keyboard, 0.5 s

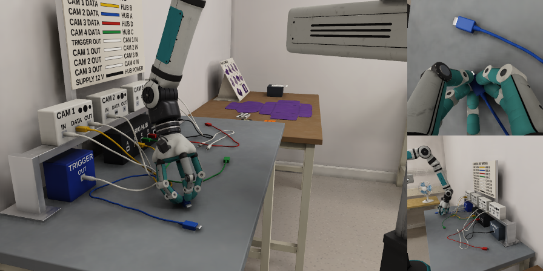R -46 376 751, 24 89 -39, -46 46 76, 24, tips 0 -18 144, 15 -5 143, 15 15 145, -15 14 144, -15 -5 143. Base. Camera 401, 0 29 96, 100 0 0

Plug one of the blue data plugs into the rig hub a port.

> d1 r4 s1 x15
